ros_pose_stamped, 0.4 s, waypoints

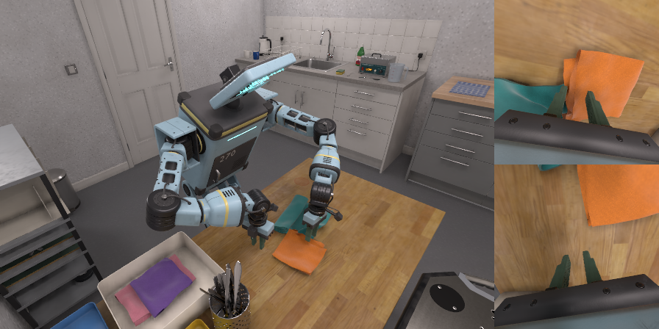R 431 -206 838, -1 -1 -100, 99 16 -1, 25. L 540 -5 798, 1 -17 -98, 1 -98 17, 36. Base. Camera 917 -710 1651, -61 58 -54, 71 70 -4
right_pose: {position: {x: 0.4311, y: -0.2056, z: 0.8376}, orientation: {x: -0.646, y: -0.763, z: 0.006, w: 0.001}}
right_gripper: {position: 0.0248}
left_pose: {position: {x: 0.5400, y: -0.0046, z: 0.7979}, orientation: {x: 0.996, y: 0.006, z: 0.003, w: 0.088}}
left_gripper: {position: 0.0358}
base: {forward: 0.0000, left: 0.0000, turn_left: 0.000}

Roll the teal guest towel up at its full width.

right_pose: {position: {x: 0.4313, y: -0.2049, z: 0.8377}, orientation: {x: -0.647, y: -0.763, z: 0.003, w: 0.002}}
left_pose: {position: {x: 0.5316, y: -0.0045, z: 0.8039}, orientation: {x: 0.987, y: -0.136, z: 0.010, w: 0.083}}
base: {forward: -0.0001, left: 0.0000, turn_left: 0.000}
